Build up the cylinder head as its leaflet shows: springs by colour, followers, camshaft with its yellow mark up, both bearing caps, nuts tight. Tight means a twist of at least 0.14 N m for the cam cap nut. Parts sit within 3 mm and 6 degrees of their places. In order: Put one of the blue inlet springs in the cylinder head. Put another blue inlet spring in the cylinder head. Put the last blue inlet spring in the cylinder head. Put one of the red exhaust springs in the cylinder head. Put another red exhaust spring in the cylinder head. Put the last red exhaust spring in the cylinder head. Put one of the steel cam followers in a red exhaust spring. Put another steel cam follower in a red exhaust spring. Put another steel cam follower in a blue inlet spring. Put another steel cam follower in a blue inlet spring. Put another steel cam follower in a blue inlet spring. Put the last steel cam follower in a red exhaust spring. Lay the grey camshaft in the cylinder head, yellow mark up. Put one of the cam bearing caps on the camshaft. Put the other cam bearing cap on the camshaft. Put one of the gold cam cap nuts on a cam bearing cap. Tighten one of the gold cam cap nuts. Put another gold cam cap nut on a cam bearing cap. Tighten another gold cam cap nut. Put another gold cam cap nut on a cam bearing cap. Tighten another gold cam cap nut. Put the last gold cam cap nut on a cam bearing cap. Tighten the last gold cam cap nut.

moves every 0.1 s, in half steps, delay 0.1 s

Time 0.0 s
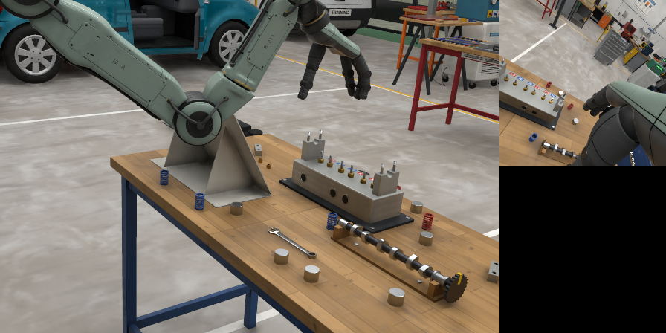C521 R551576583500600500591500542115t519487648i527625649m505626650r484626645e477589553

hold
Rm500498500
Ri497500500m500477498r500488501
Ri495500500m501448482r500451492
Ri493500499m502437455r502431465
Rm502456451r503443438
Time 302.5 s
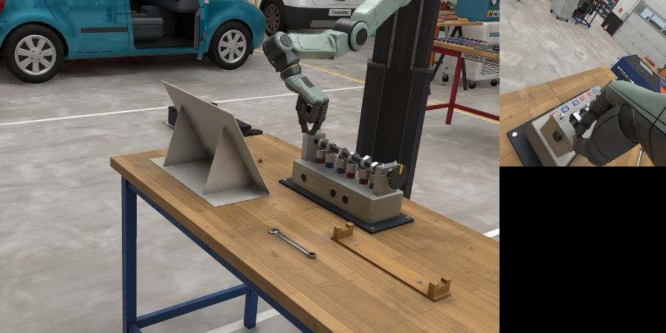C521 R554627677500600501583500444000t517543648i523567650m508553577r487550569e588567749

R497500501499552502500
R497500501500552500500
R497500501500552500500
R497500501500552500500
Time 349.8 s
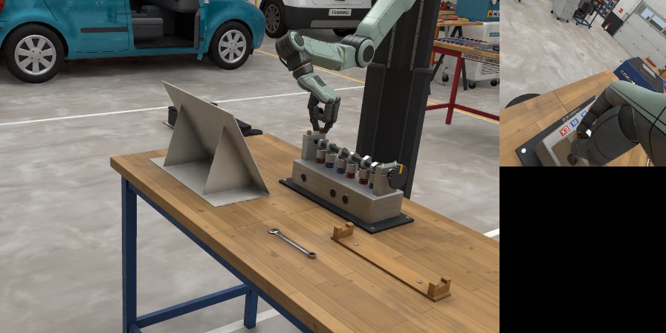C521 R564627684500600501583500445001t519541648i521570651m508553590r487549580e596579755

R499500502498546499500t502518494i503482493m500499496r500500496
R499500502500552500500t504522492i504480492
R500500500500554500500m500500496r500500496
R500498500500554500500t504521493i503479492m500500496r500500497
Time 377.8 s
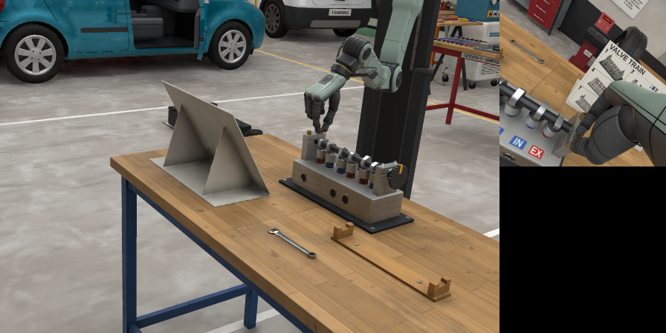C521 R563627685500600499412499453000t521541649i522567650m508554576r487552567e629603773

R503500499502554501500
R503498499503554499500
R503498499501554498500
R503500499501554498500
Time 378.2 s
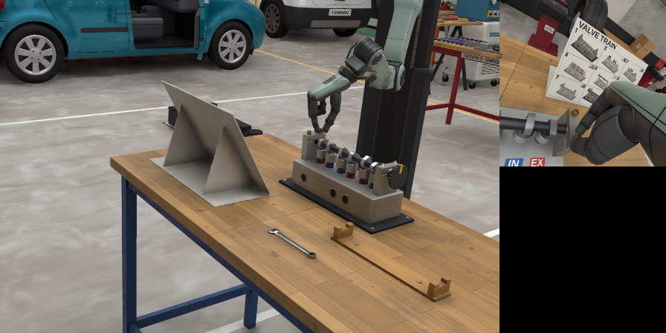C521 R563627686499600499400499492000t521541649i523567650m508554576r487552567e629600766

R503500497503554499500
R501500496503554499500
R501500496503550499500
R501500498503544499500
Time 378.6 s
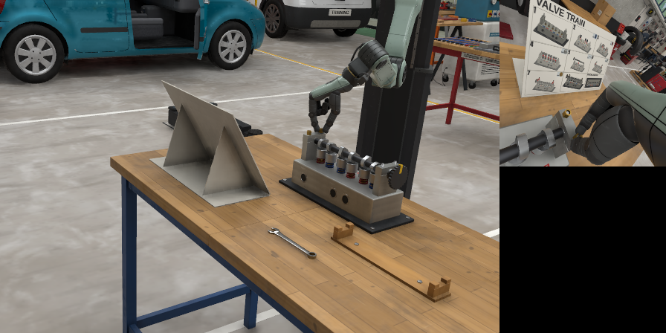C521 R564627686499600499406499533000t521542649i523567650m508554576r487552567e628595756

R501498498501534498500
R501498498501524498500
R501498498501514498500
hold
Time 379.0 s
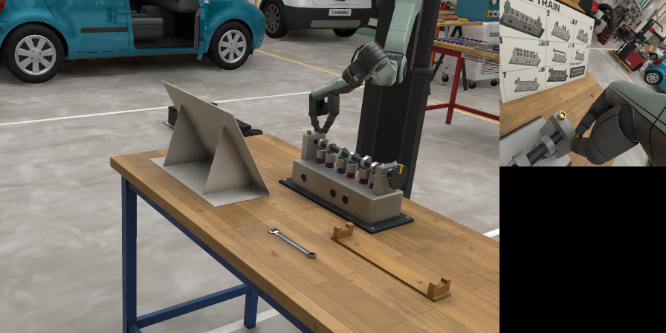C521 R564627686498600499416499554000t521542649i523567650m508554576r487552567e626590750

hold
Rt504518494i502483494
Rt501506498i500494498
Rt500499500i501500500
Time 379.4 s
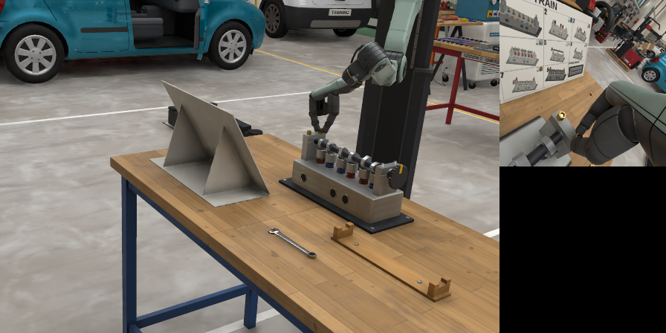C521 R564627686499600500416499555000t521542649i522568651m508554576r487552567e625590749

Ri501500500
Rt501499500i501500500
Ri500500499
Rt500497500i499502499
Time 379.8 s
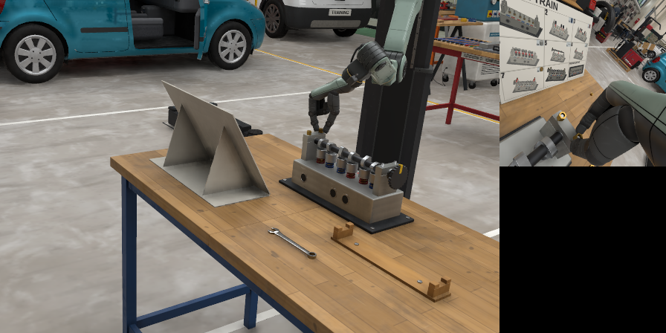C521 R564627686499600500416499555003t521539649i522570651m508554576r487552567e625590749

Rt500494500i499507499m500499503r500498503
Rt499494500i498510499m500498505r500497507
Rt499497500i499507500m500499509r500497508
Ri499502501m500501506r500499507
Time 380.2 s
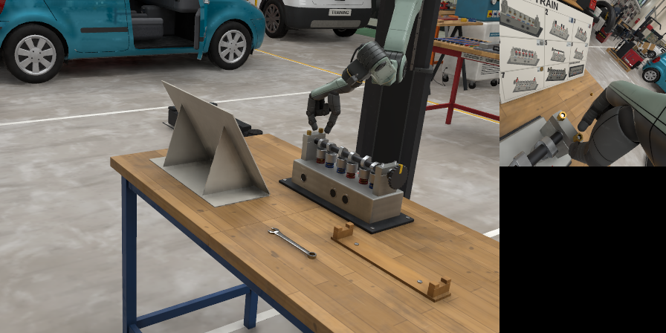C521 R564627686499600500416500555012t520534649i521578650m508552580r487549573e625590749

Rm500500503r500500505
R500500500501498498500i500499500m500500503r500500503
R500500500500486500500m500500503
R500500500500472500500r500500501
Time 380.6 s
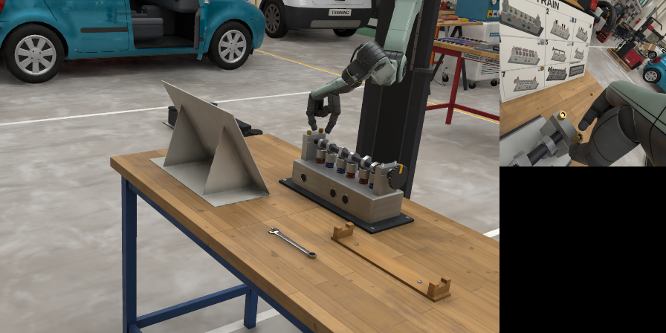C521 R564627685500600500415500553013t520534649i521579650m508552586r487549579e625590749

R501502503500454500500m500500503
R499500502500440500500
R499500502500430500500
R498500499498422499500
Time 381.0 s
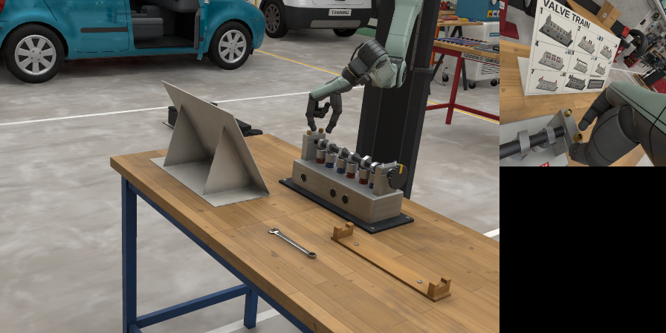C521 R564627686500600500402500517013t520534649i521579650m508553589r487549580e628595757

R498502499498420499500
R500502500497422501500i500499500
R500502500497426501500
R500500500498428499500
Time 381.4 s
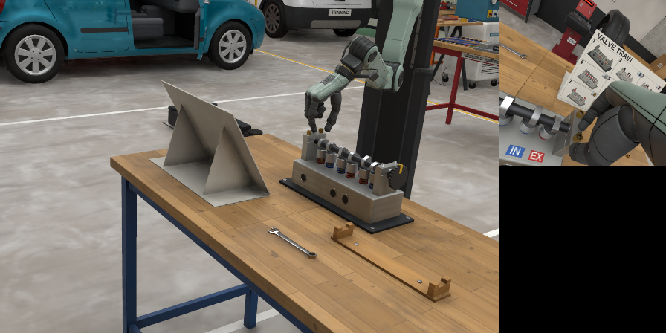C521 R563627685500600500409500459013t520534649i521579650m508553589r487549580e629602769

R501500498498430499500
R499502497498430499500
R498502499501430498500
R500500500501430498500
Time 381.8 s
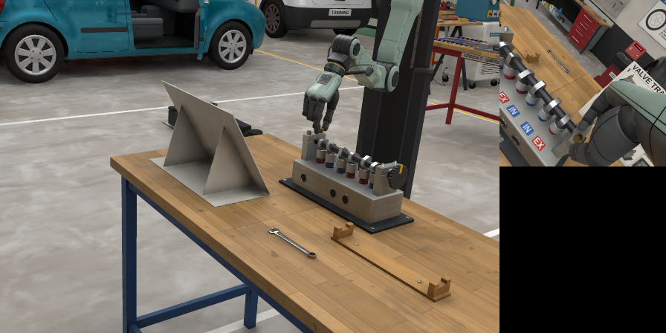C521 R563627685499600500443500418013t520534649i521578650m508553589r487549580e626603775

R500500500499428497500
R500500500499426497500
R500500500499424497500
R500500500499422497500
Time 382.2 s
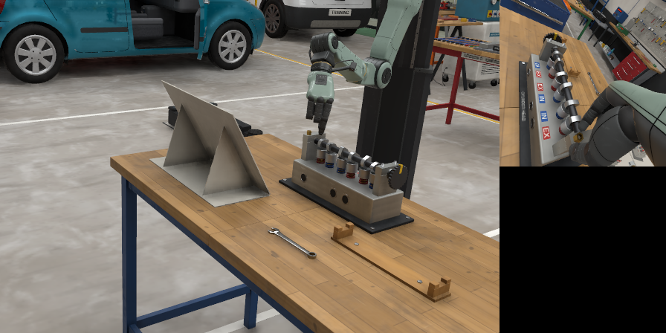C521 R563627685499600500495500400013t520534649i521578650m508553589r487549580e618600773

R500500500501420498500
R500500500501418498500
R501500498501420498500
R500498500501424498500
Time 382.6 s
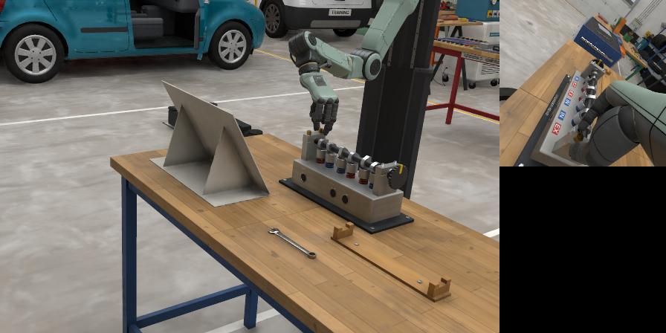C521 R563628684499600500553500415013t520534649i521578650m508553589r487549580e606592766

R500498500501432498500
R500498500501448498500
R500498500503462499500
R502498501503480499500
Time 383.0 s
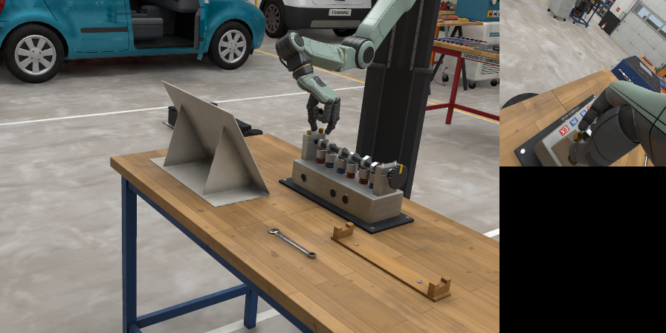C521 R563628684500600499585499448013t520534649i521578650m508553589r487549580e597580756

R502498501500494500500
hold
hold
Rt499504500i500496500
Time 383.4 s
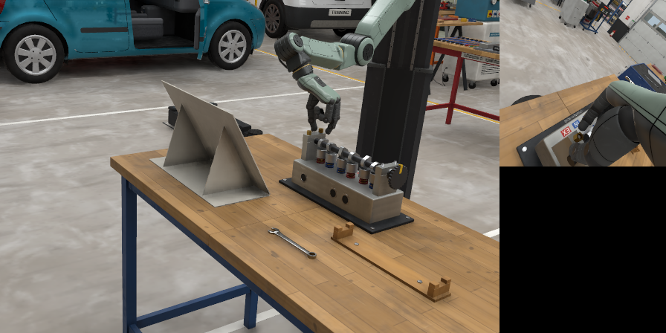C521 R564627684500600500588500453013t520534649i521578650m508553589r487549580e596578754

Rt500506500i501494500
Rt500506500i501494500
Rt500506500i501494500
Rt500505500i500494500
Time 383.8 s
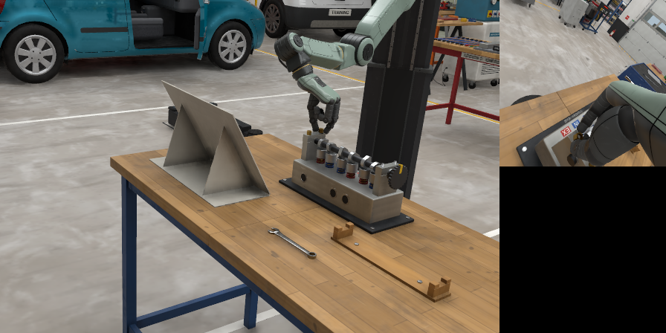C521 R564627684500600500588500453004t520540649i521572650m508553589r487549580e596578754

Rt500501500i500494500
R501500498t500505498i500495498
Rt501514495i502487495m500500497r500500497
Rt502523492i504480492m500499496
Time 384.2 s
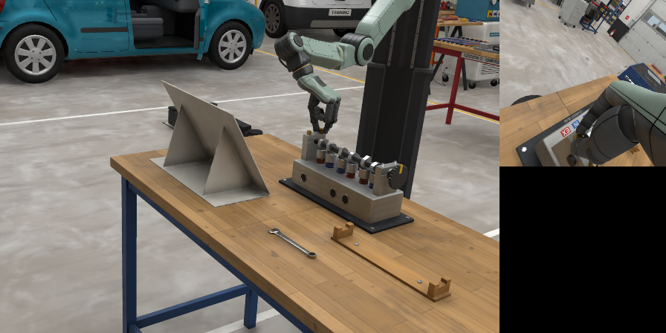C521 R564627684500600500588500453001t520541649i521569651m508553589r487549579e596578754

Rt502524491i504479491r500500496
Ri504478491m500500496r500500497
Rt503523492m500500496r500500497
Rm500500496r500500497
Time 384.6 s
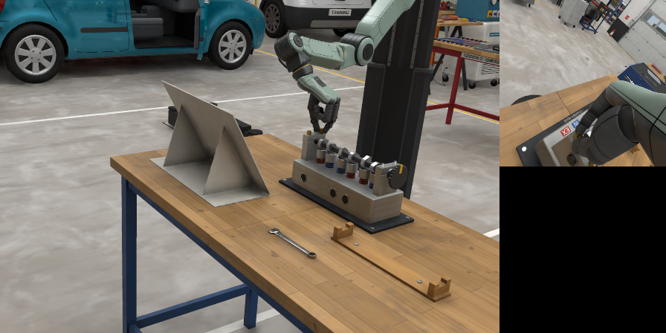C521 R564627684500600500588500453000t519543648i524568650m508552584r487549575e596578754

Rm500500496r500501497
R501500503502504501500t504523492m500500496r500501497
R502500501502512501500
R502500501500520500500m500501497r500501497
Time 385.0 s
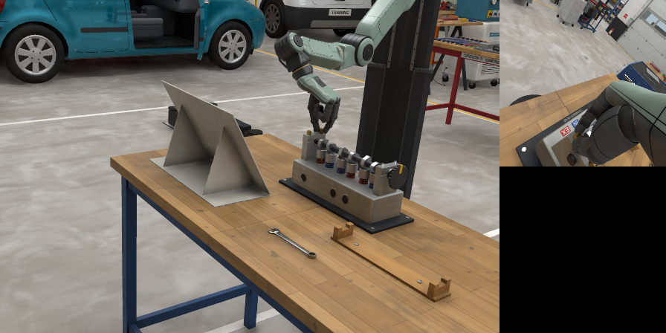C521 R564627684500600500587500450000t519543648i525568650m508552579r487550571e596578754

R501498503500530500500
R500498500500540500500t506523492m500501498r500501498
R500498500500548500500
R502498501500552500500t508523492m500501499r500501499
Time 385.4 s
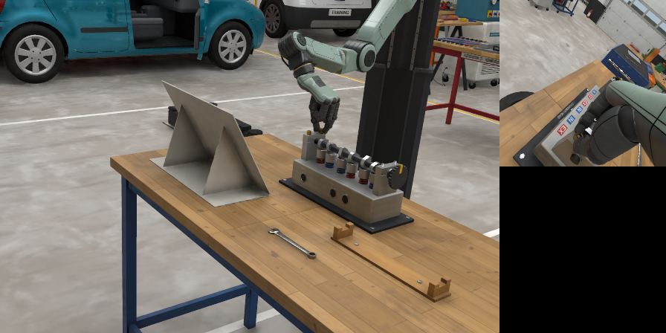C521 R563627684501600500571500430000t517543648i525568650m508553576r487551568e599584759

R502498501499552502500
R500498500499550502500
R500498500500550500500t509523492
R502498501500550500500
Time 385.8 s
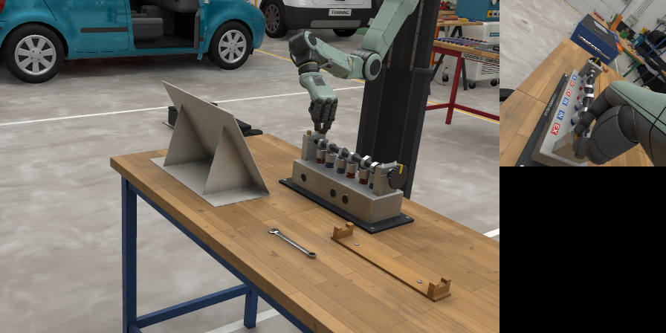C521 R563627684501600500538500408000t517543648i525568650m508554575r487552567e606592766

R502498501499550502500
R502498501499552502500
R502498501500552500500t509523492
R502498501500550500500
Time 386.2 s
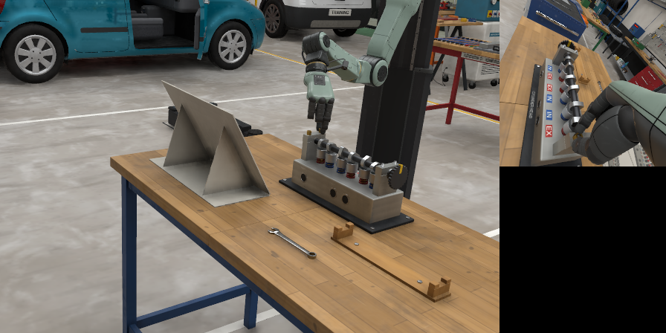C521 R563627685501600500500500400000t518543649i525568650m508554575r487552567e614598772

R502498501499550502500
R504498499501550503500t510524491
R504498499502552501500
R504498499502552501500
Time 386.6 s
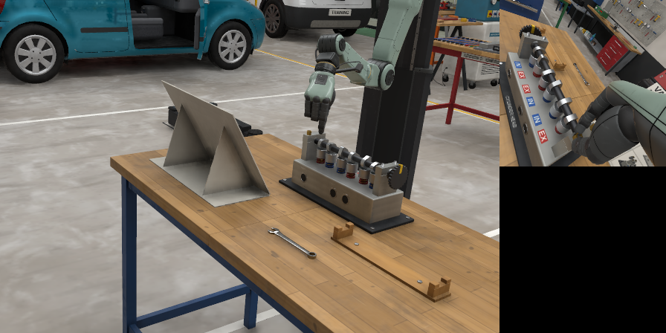C521 R563627685501600499462500407000t519543649i525568650m508554575r487552567e622602775

R503498499501550503500
R503498499501550503500
R503498499500552500500
R503498499500552500500
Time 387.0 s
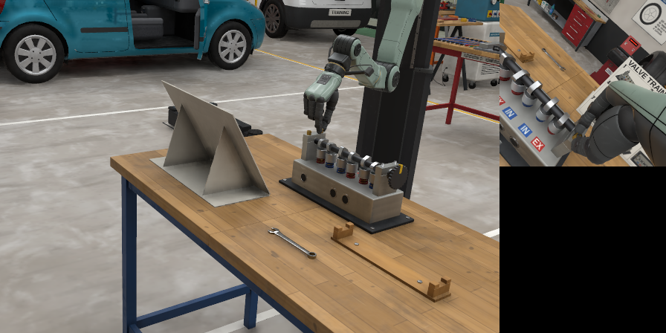C521 R563627685500600499429499429000t520543649i525568650m508554575r487552567e627603775

R503498499502550501500
R503498497504550501500
R503498497502552501500
R501498496502552501500t510524491
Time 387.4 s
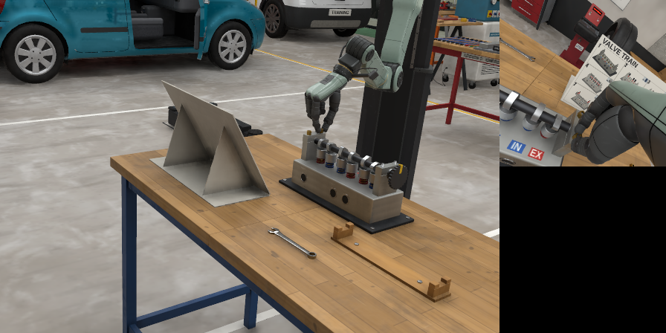C521 R563627686500600499408499462000t520542649i525568650m508554575r487552567e629603771

R501498496503550499500
R501498496503550499500
R501498496502552501500
R501498496502552501500
